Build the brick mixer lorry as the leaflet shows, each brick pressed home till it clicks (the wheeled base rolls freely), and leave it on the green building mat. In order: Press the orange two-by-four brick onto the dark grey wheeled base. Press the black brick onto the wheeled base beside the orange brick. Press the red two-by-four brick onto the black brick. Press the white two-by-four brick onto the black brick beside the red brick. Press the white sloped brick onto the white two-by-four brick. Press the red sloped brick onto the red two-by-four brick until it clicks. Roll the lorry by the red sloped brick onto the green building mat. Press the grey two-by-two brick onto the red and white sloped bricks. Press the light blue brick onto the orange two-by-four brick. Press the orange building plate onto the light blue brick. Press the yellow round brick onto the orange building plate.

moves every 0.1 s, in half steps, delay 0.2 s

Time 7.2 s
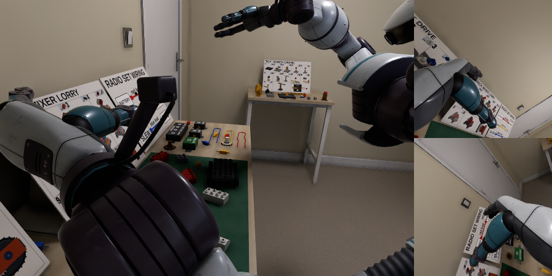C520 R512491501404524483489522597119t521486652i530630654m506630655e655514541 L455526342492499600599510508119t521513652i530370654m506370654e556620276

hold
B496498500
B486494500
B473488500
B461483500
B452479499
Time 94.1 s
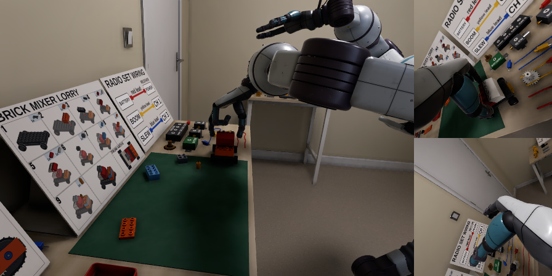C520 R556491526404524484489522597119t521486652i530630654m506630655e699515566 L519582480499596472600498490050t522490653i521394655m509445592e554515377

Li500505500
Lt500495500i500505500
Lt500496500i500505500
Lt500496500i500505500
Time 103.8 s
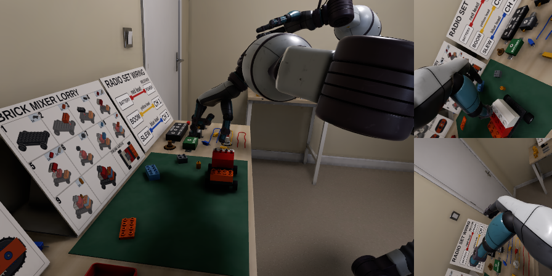C520 R556491526404524484489522597119t521486652i530630654m506630655e699514566 L498572452480593470581499441049t521490653i521395655m508446592e551515338

L449516544496552507500e496520511
L452524542498552508500e495528509
L458536536498548508500
L465546528499544506500
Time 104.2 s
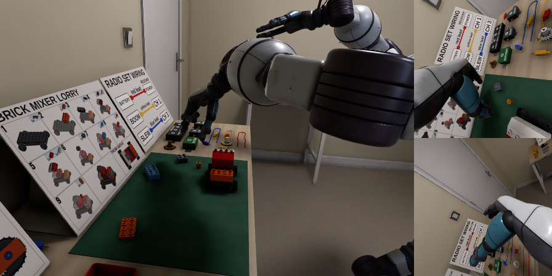C520 R556491526404524484489522597119t521486652i530630654m506630655e699514566 L487576461466591477553498415049t521490653i521395655m508446592e550519341

L477554519500534504500
L487556511501524505500
L494550506e498530496
L497536501
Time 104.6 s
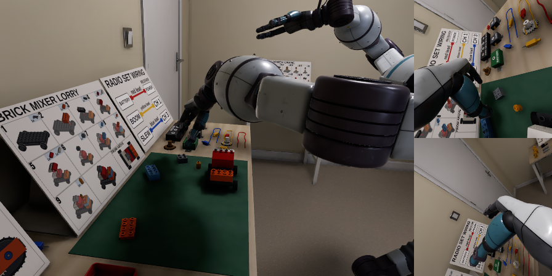C520 R556491526404524484489522597119t521486652i530630654m506630655e699514566 L482587466458589485533499406049t521490653i521395655m508446592e549528342

L500522500
L500510500
hold
hold
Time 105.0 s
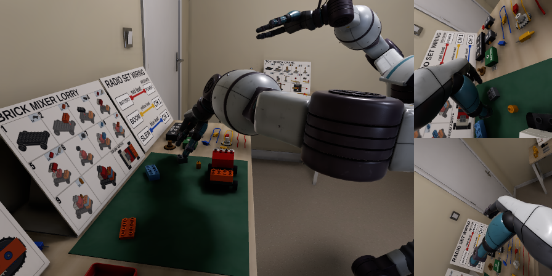C520 R556491526404524484489522597119t521486652i530630654m506630655e699514566 L482591466458589485533500406049t521490653i521395655m508446592e549531342

L500510500t500498500i500502500
L501520498t500495500i500505500
L501524498500502500500t500495500i500505500
L501522498t500495500i500505500
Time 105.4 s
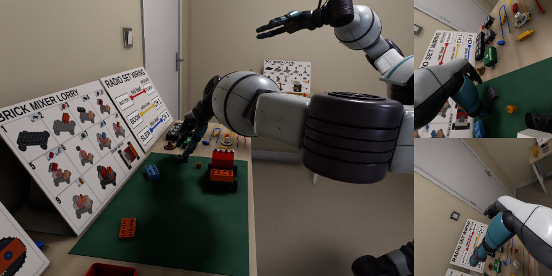C520 R556491526404524484489522597119t521486652i530630654m506630655e699514566 L482594466458589485533500405044t521487653i521398655m508446592e549532342

L500522500t500496500i500505500
L500518500t500496500i500505500
L500512500t500496500i500505500
L500508500t500496500i501505500
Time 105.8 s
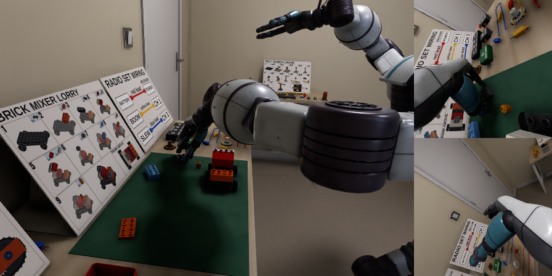C520 R556491526404524484489522597119t521486652i530630654m506630655e699514566 L482598466458590486532500405037t521482653i521403655m508446592e549535341

L500506500t500496500i501505500
Lt500496500i500505500
Lt500496500i500505500
Lt500496500i500505500
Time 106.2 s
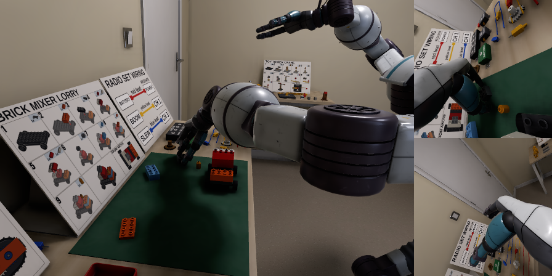C520 R556491526404524484489522597119t521486652i530630654m506630655e699514566 L482599466458589486532500405030t521477653i522409655m508446592e549536341

Lt500496500i500505500
Lt500496500i500505500
Lt500496500i501505500
Lt500496500i501505500
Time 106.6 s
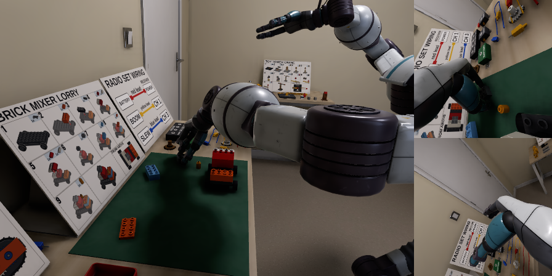C520 R556491526404524484489522597119t521486652i530630654m506630655e699514566 L482599466458589486532500405022t521473653i522415655m508446592e549536341

Lt500496500i501505500
Lt500496500i500505500
Lt500499500i499500500
Lt500491498i501509497m500500499
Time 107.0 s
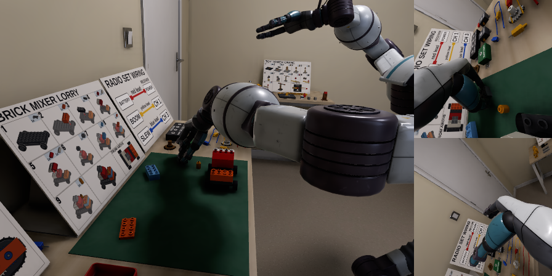C520 R556491526404524484489522597119t521486652i530630654m506630655e699514566 L482599466458589486532500405016t522469653i523419655m508446592e549536341

Lt501481495i503519494m501500496
Lt502474492i504525491
Li504524492m500500496
Lt503475493i504525492m500500496
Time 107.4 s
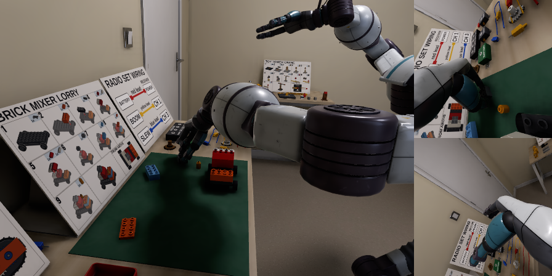C520 R556491526404524484489522597119t521486652i530630654m506630655e699514566 L482599466458589486532500405013t521467653i523421654m509446589e549536341

Lm500500496
L500498500i504525491m500500496
L500494500
L500484500m500500496e500484500
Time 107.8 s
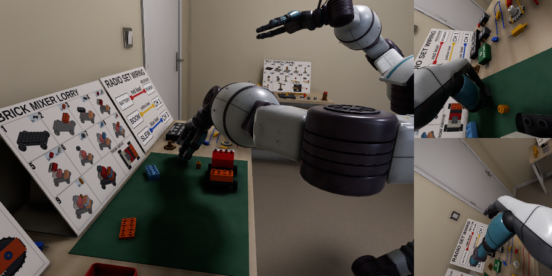C520 R556491526404524484489522597119t521486652i530630654m506630655e699514566 L482599466458589486532500405013t521467653i523421655m509446584e549536341

L501470498e500472500
L505446496500506500500
L512426491498512499500m500499498
L524414479500518500500
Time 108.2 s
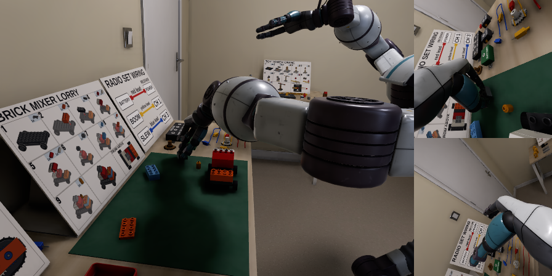C520 R556491526404524483489522597119t521486652i530630654m506630655e699514566 L483592465457589486530500405013t521467653i523421655m509446580e549531340

L539414469501522498500
L555428453501524498500e515466427
L567444444498526499500e519470421
L576462438499526497500e523484414
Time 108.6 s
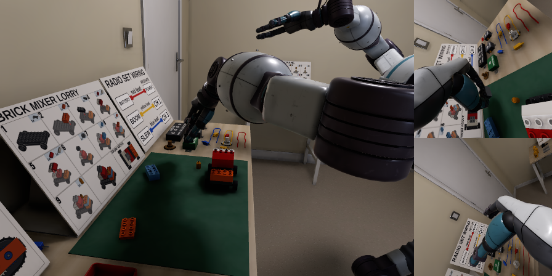C520 R556491526404524483489522597119t521486652i530630654m506630655e699514566 L491575459455589493515500401013t521467653i523421655m509445579e551523329

L577476436499524497500e527492411
L572490440499522497500
L565500448499518497500
L553512457499512497500
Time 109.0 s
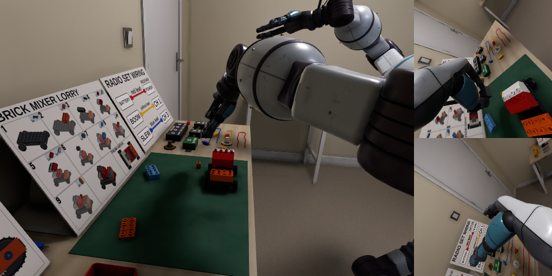C520 R556491526404524483489522597119t521486652i530630654m506630655e699514566 L508568444455589502495500400013t521467653i523421655m509445579e556521310

L540522468499508497500
L522526483
L506524494
L500516500
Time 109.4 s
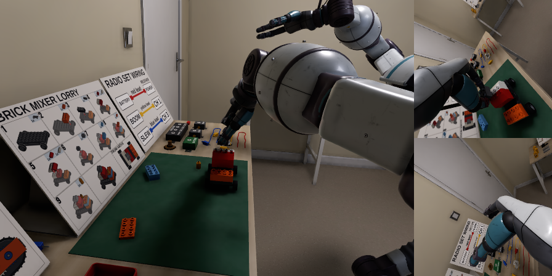C520 R556491526404524483489522597119t521486652i530630654m506630655e699514566 L515572438455589504490500400013t521467653i523421655m509445579e560525301

hold
hold
L500502500
L501506503503496499500e501498498
L500510504507494500500
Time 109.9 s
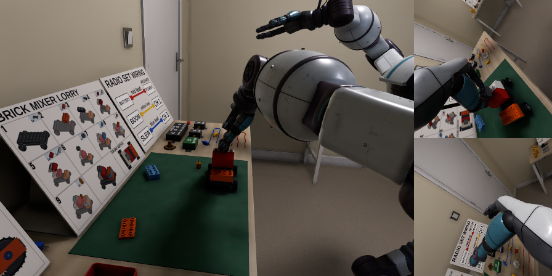C520 R556491526404524483489522597119t521486652i530630654m506630655e699514566 L515574438456590504490500400013t521467653i523421655m509445579e560526301

L499508502
L500508500
L500504500
L500504500
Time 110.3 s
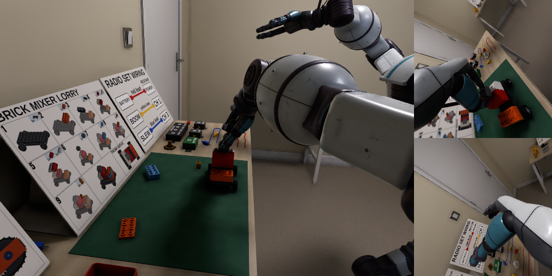C520 R556491526404524483489522597119t521486652i530630654m506630655e699514566 L515576439456589506493503400013t521467653i523421655m509445579e560527300

Lt504475493m500499500
hold
hold
L500508500
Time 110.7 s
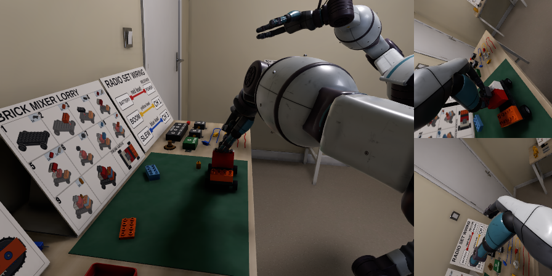C520 R556491526404524484489522597119t521486652i530630654m506630655e699514566 L515576439456589506493503400014t521467653i523421655m509444579e560527300

L500512500
L500516500
L498520499
L497522501
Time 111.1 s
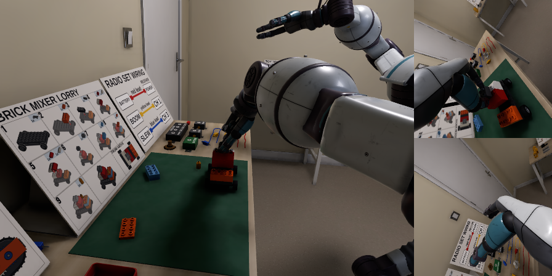C520 R556491526404524484489522597119t521486652i530630654m506630655e699514566 L515576439455589506493503400014t520467653i523421655m509444579e560528300

L497524501
hold
hold
hold
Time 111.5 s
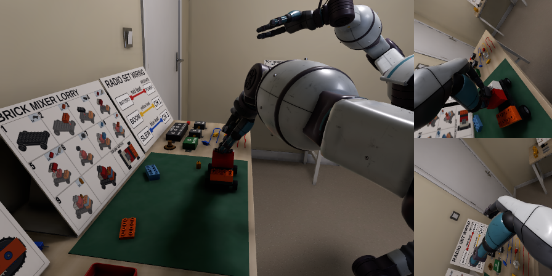C520 R557491526404524484489522597119t521486652i530630654m506630655e699514566 L515577439455589506493503400014t519467653i523421654m509444579e560529300

hold
L498516499t502487497i502513496
L498510499500500500500t501500500i500501500
L500506500t500501500i500499500
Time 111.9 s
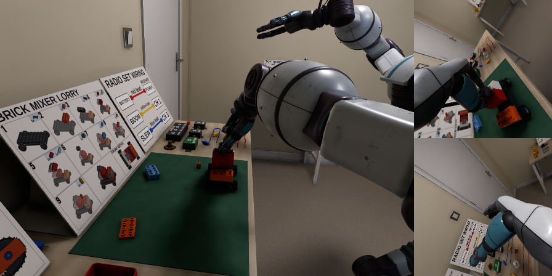C520 R556491526404524484489522597119t521486652i530630654m506630655e699514566 L516577439455589506493503400014t519467653i523421655m509444579e560529300

L500502500
L499498502t501500500
Lt500501500i500499500
L500498500t500505500i499495500m500500501
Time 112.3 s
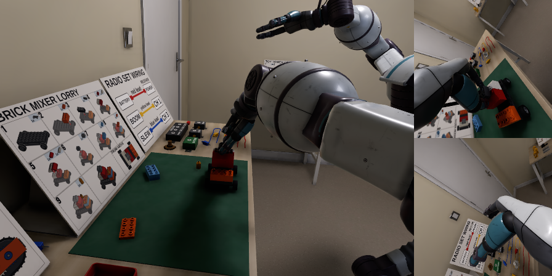C520 R556491526404524484489522597119t521486652i530630654m506630655e699514566 L515578439455589506493503400017t519469653i523419655m509444579e560529300

Lt501509500i498489500m500501506
L500496500t501510500i498488500m500500507
L500492500t502510500i499489500m500500507
L500478500t501510500i500490500m500500507e501480503
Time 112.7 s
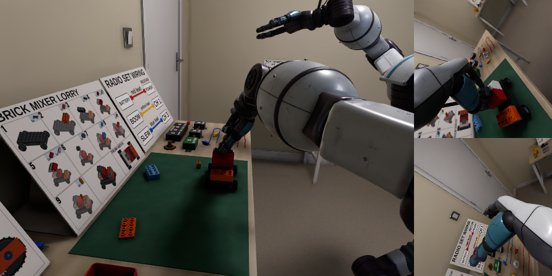C520 R556491526404524484489522597119t521486652i530630654m506630655e699514566 L515577439455589506493503400030t520477653i522409655m509445584e560529300

L493468500t501510500i500490500m500501506
L465468500500494500500t500511500i500489500m500501504
L430476501500486500500t500511500i500489500
L404488502497480501500t500508500i500491500m500500501e485486538
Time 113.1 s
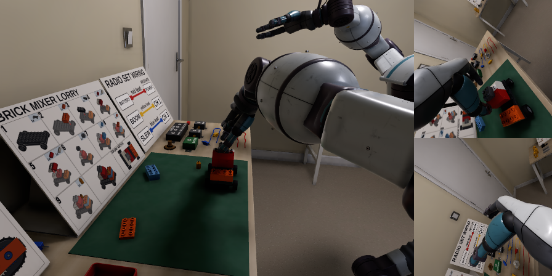C520 R556491526404524484489522597119t521486652i530630654m506630655e699514566 L512571439455589505495503400049t521490653i521395655m509445592e560525301

L394498503497476501500e483484545
L392500502499474502500e483494545
L392504502498472503500e481498552
L392512502498472503500e481502556
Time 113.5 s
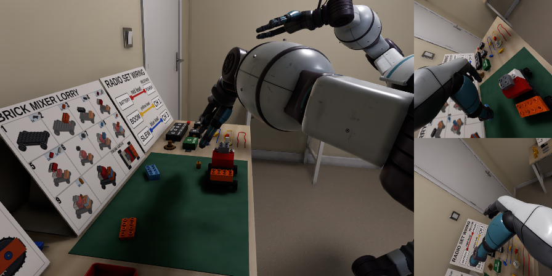C520 R556491526404524484489522597119t521486652i530630654m506630655e699514566 L490570439455589496512502401061t521497653i521387655m509445593e556523310

L394524503498472503500e482508559
L408544502498474503500e484516555
L429560502498478503500e486524547
L458566501499484502500e491528532
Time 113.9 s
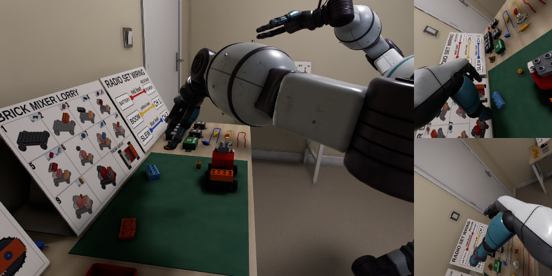C520 R556491526404524484489522597119t521486652i530630654m506630655e699514566 L470574440457589487530500405061t521497653i521387655m509445593e552525323

L479564500499492502500
L491548499500496504500
L500538500
L502520501
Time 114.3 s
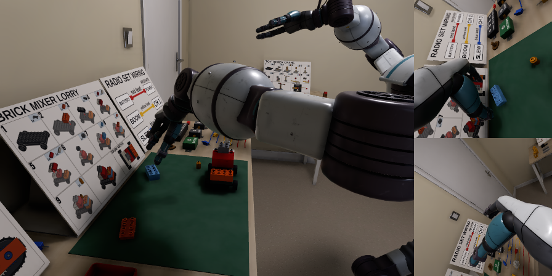C520 R556491526404524484489522597119t521486652i530630654m506630655e699514566 L462587439458589481539499408061t521497653i521387655m509445593e551531328

hold
L500502500
L500502500
hold
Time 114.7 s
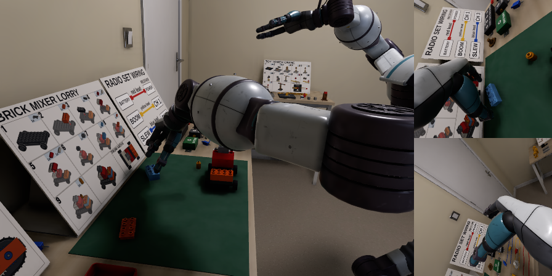C520 R556491526404524484489522597119t521486652i530630654m506630655e699514566 L462591440457588481540500408061t521497653i521387655m509445593e551533328

hold
L500514500t500497500
L500528500t500494500i500503500
L500534500t500494500
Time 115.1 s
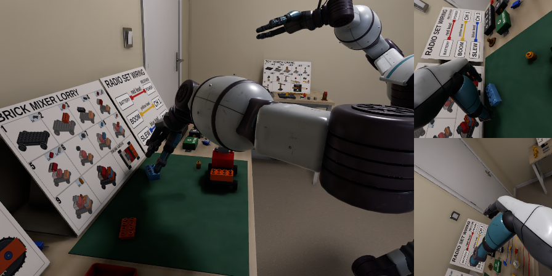C520 R556491526404524484489522597119t521486652i530630654m506630655e699514566 L462593440457588481539500408060t521496653i521387655m509445593e551533328

L498526499t500495500i500503500e499510502
L500520500t500495500i500503500e499504502
L500514500t500495500i500503500
L500508500t500496500i500503500
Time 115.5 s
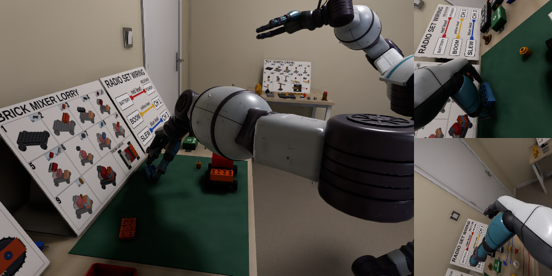C520 R556491526404524484489522597119t521486652i530630654m506630655e699514566 L462599440457588481540500408051t521489653i521391655m509445593e551536328

Lt500496500i500503500
Lt500496500i500503500
Lt500496500i500503500
Lt500496500i500504500
Lt500497500
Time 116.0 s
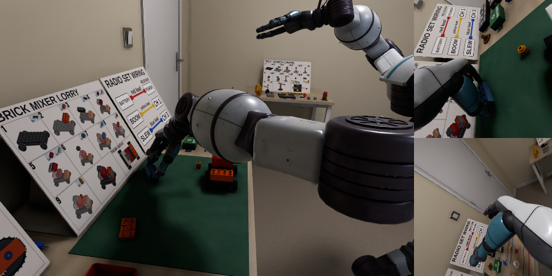C520 R556491526404524484489522597119t521486652i530630654m506630655e699514566 L462600439457588481539500408043t521484653i521395655m509445593e551537328

Lt500497500i500504500
Lt500497500i500504500
Lt500497500i500499500
Lt501490499i501510499m500500499
Lt502478496i503523497m500501496
Lt502469493i504533494
Lm500500496
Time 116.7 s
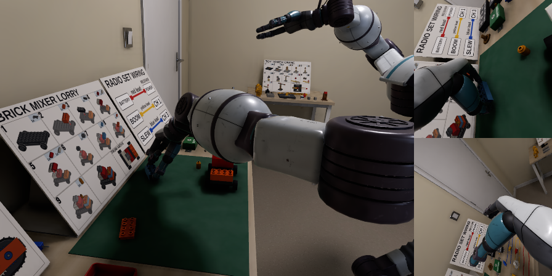C520 R556491526404524484489522597119t521486652i530630654m506630655e699514566 L462600439457588481539500408035t522479653i522400655m509446591e551537328

Lt502468492i504534493m500500496
L500498500m500500496
L500490500m500500496
L500478500501500498500
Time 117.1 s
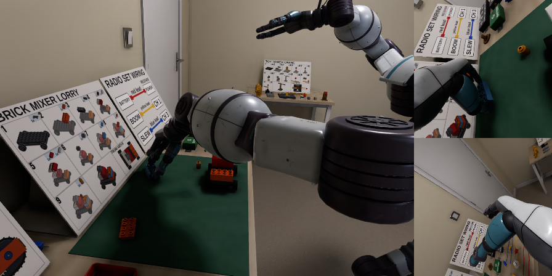C520 R556491526404524484489522597119t521486652i530630654m506630655e699514566 L462599439457588481539500408034t521478653i521401655m509446586e551537328

L504462500501496498500m500500496
L510444499500488500500
L521432496500476500500e501448503
L536432493500466500500m500499498
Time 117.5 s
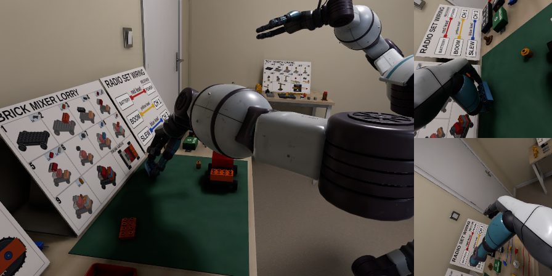C520 R556491526404524483489522597119t521486652i530630654m506630655e699514566 L463592439458589480543500410034t521478653i521401655m509446581e551533327

L550440490500460500500
L562454485498456499500
L568468482498456499500
L573478482498456499500e504464505
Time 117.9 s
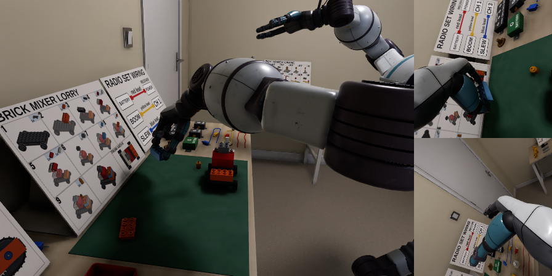C520 R556491526404524483489522597119t521486652i530630654m506630655e699514566 L471580437465589471564500423034t521478653i521401655m509445579e552522327

L575486479498456499500e502468513
L577490480498456499500e501472519
L577496480497456498500e500480521
L577498480497456498500e499484522
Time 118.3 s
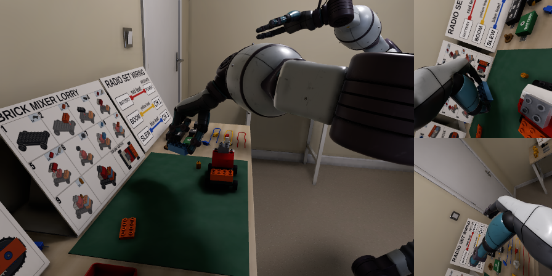C520 R556491526404524483489522597119t521486652i530630654m506630655e699514566 L490575431478589460587500451035t521478653i521401655m509445579e552516328

L574504481497458498500e498490524
L568508482497462498500e497496521
L557514485497470498500e496504519
L544532489498480496500e495518513
